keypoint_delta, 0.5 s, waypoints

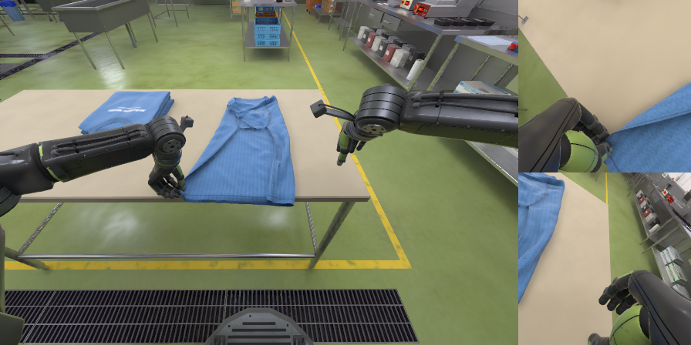R 228 367 409, 1 100 1, 35 -1 94, 41, tips 15 19 124, 21 75 125, 4 75 125, -12 76 122, -28 77 109. L -240 477 377, 29 95 -6, 93 -30 -21, 0, tips 14 -47 122, 17 -57 126, 3 -53 124, -12 -49 122, -27 -51 109. Base. Head 0 47. Camera 1302, 0 73 68, 100 0 0

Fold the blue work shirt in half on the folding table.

R500500500502500504498500496t500501500i500499500m500499500r500500500l500500500 L514478497497501500497501500t505477488i502521491m501506497r500500500l500500500 B500500500
